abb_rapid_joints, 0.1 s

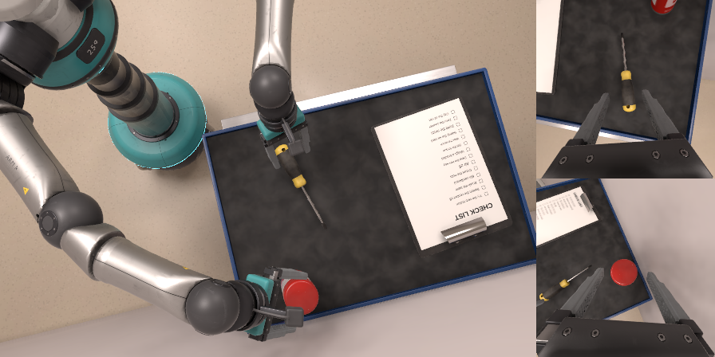R joints 101 22 -70 35 -100 80 -7, 661 -204 225, 51 17 -85, 31 -95 0, 80. L joints 87 30 -79 91 -105 79 31, 519 34 90, 35 -20 -92, -50 -86 0, 60. Torso joints 282. Camera 548 -114 1005, -5 9 -100, 85 52 0
T_ROB_R: MoveAbsJ [100.8,22.5,-70.5,34.9,-100.3,79.6,-6.5], vmax, fine, tool0;
T_ROB_R: g_MoveTo 80.0;
T_ROB_L: MoveAbsJ [87.0,29.5,-79.1,91.4,-104.9,79.2,31.4], vmax, fine, tool0;
T_ROB_L: g_MoveTo 60.0;
Set_torso [282.2];

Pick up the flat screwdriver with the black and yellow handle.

T_ROB_R: MoveAbsJ [100.5,20.6,-70.6,31.3,-100.5,78.0,-8.3], vmax, fine, tool0;
T_ROB_L: MoveAbsJ [86.1,29.4,-79.3,91.1,-105.7,78.0,31.4], vmax, fine, tool0;
T_ROB_L: g_MoveTo 63.0;
